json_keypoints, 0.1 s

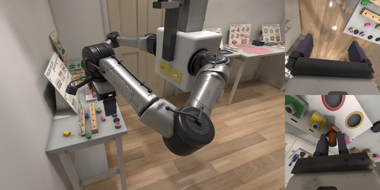R 454 -389 66, 0 0 -100, -68 73 0, 26. L 494 165 285, 0 0 -100, 0 -100 0, 94. Base. Camera 589 615 601, -40 -74 -53, -88 47 0
{"right": {"points": [453.2, -388.9, 186.5, 469.2, -405.7, 66.6, 438.3, -372.2, 66.4]}, "left": {"points": [494.5, 164.5, 405.2, 494.5, 107.5, 285.2, 494.5, 221.5, 285.2]}, "base": [0.0, 0.0, 0.000]}

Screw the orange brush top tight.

{"right": {"points": [453.6, -386.7, 186.5, 475.2, -395.0, 66.6, 432.0, -380.7, 66.4]}, "left": {"points": [494.5, 164.5, 405.5, 494.5, 107.5, 285.5, 494.4, 221.5, 285.5]}, "base": [-0.2, 0.0, 0.000]}
